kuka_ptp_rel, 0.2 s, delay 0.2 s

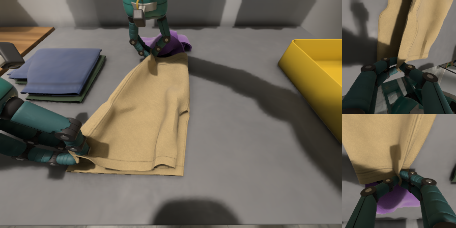R joints 91 11 -85 49 83 -71 -32, 558 53 826, 13 0 -99, 0 100 0, 0, tips 0 -8 144, 12 8 146, -12 8 145. L joints 51 73 -68 138 -110 53 -16, 269 136 836, 0 -45 -89, -1 -89 45, 0, tips 0 8 143, 12 -8 145, -12 -8 145. Torso joints 480. Base. Head 0 52. Camera 183 0 1027, 62 0 -79, 0 -100 0

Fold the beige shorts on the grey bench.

R: PTP_REL {A1 -0.11, A2 -0.54, A3 -0.01, A4 -0.76, A5 -0.05, A6 0.13, A7 -0.23}
L: PTP_REL {A1 -0.90, A2 0.49, A3 -0.13, A4 -0.21, A5 -0.64, A6 -1.11, A7 -0.85}
